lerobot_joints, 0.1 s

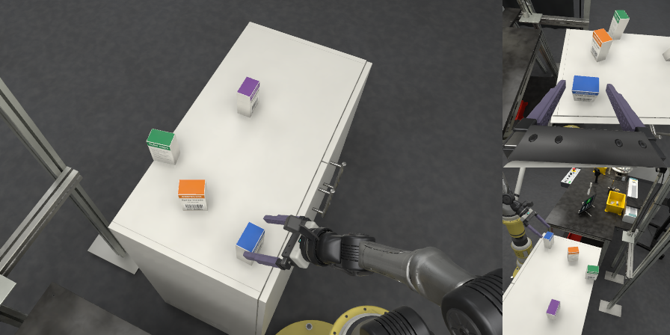R joints 41 -41 66 127 115 32 34, 290 -104 918, 76 -3 -65, -5 -100 0, 80. Camera 173 192 1755, 21 -46 -86, -90 -43 0
{"j1.pos": 41.3, "j2.pos": -40.9, "j3.pos": 65.5, "j4.pos": 127.3, "j5.pos": 114.6, "j6.pos": 31.5, "j7.pos": 34.4, "grip.pos": 100}

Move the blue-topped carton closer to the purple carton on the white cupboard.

{"j1.pos": 41.1, "j2.pos": -40.9, "j3.pos": 65.7, "j4.pos": 127.1, "j5.pos": 114.9, "j6.pos": 31.3, "j7.pos": 34.3, "grip.pos": 100}
